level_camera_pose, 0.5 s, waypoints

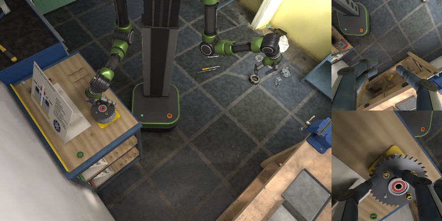R -331 1205 636, 3 100 0, 100 -3 3, 70, tips 0 -25 145, 12 22 147, -12 102 129. L 628 977 752, 0 100 0, 100 0 -2, 40, tips 0 29 145, 12 -28 147, -12 -28 146. Base. Camera 2176, 6 89 45, 100 -7 0
R417801409503600500600497503070t500500500i500500500m500500500 L657744438500600500600500498040t500500500i500500500m500500500 B500500500

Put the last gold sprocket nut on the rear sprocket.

R417797409504600500600496503070t500499501m500501499
